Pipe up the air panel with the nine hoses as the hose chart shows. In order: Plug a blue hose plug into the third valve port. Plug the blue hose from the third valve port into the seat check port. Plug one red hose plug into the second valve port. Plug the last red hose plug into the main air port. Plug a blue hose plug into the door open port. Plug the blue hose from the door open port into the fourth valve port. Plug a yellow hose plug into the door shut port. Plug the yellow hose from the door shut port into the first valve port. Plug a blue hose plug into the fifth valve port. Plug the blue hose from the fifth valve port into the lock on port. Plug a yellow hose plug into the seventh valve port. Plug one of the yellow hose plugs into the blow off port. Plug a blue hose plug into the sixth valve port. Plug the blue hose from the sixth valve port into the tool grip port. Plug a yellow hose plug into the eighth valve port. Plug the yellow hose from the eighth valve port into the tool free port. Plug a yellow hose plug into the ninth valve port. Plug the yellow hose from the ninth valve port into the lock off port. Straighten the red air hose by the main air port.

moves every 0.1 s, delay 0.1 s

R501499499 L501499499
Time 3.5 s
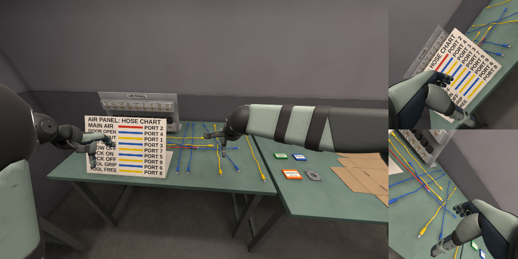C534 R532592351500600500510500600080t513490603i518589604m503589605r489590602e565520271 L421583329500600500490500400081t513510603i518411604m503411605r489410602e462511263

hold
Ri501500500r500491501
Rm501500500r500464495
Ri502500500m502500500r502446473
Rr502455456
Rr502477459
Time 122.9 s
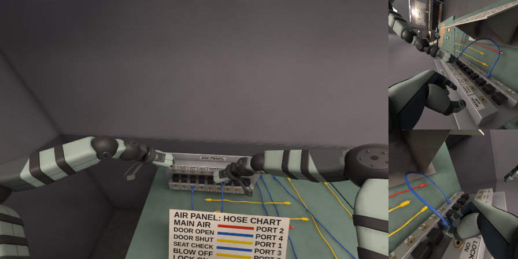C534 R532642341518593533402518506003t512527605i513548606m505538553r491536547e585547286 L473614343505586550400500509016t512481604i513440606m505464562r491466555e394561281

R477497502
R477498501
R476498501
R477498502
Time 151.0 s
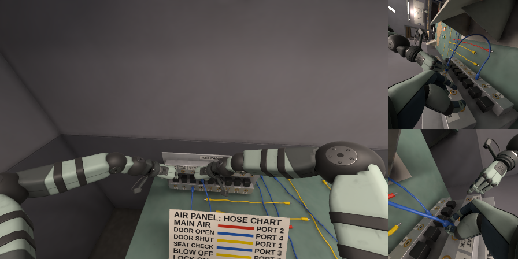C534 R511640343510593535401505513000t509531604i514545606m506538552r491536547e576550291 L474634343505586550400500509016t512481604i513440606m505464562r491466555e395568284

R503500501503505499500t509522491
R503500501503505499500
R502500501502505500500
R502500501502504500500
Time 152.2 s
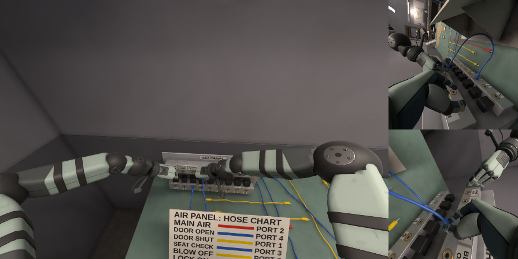C534 R512640345514591538403505524000t514530605i514545606m506538552r491536547e575550291 L474634343505586550400500509016t512481604i513440606m505464562r491466555e395568284

R501500500
R501500500
R501499500
hold
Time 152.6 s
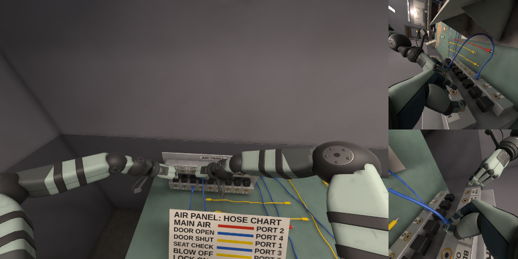C534 R512640346514591538403505524000t515530605i514545606m506538552r491536547e575550291 L474634343505586550400500509016t512481604i513440606m505464562r491466555e395568284

Rt502523490
hold
hold
hold
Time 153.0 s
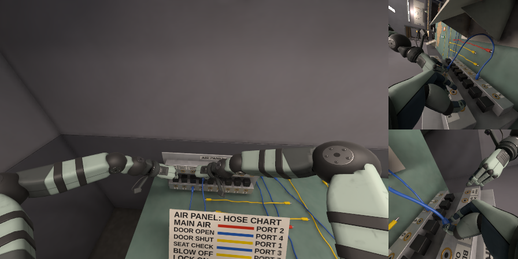C534 R512640346514591538403505524000t515530605i514545606m506538552r491536547e575550291 L474634343505586550400500509016t512481604i513440606m505464562r491466555e395568284

Rt501523490
hold
hold
hold
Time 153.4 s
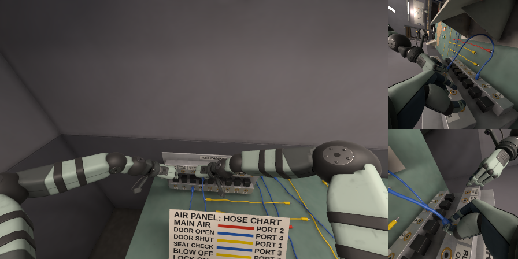C534 R512640346514591538403505524000t515530605i514545606m506538552r491536547e575550291 L474634343505586550400500509016t512481604i513440606m505464562r491466555e395568284

hold
Rt500523490
hold
hold
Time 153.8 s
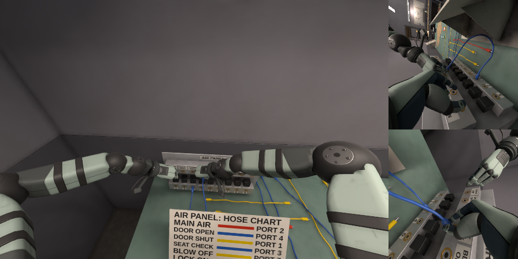C534 R512640346514591538403505524000t514530604i514545606m506538552r491536547e575550291 L474634343505586550400500509016t512481604i513440606m505464562r491466555e395568284

hold
hold
hold
hold
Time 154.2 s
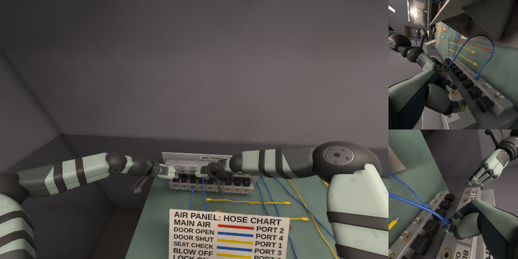C534 R512640346514591538403505524000t513530604i514545606m506538552r491536547e575550291 L474634343505586550400500509016t512481604i513440606m505464562r491466555e395568284

hold
hold
hold
hold
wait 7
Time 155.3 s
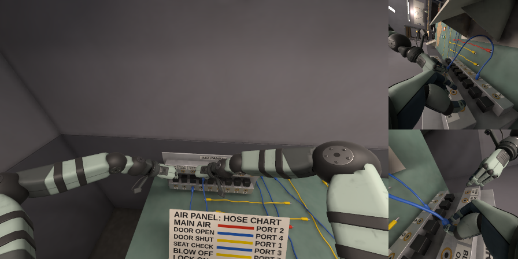C534 R512640346514591538403505524000t513530604i514545606m506538552r491536547e575550291 L474634343505586550400500509016t512481604i513440606m505464562r491466555e395568284

hold
Rt500522490i504477488
hold
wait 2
Rt506522491
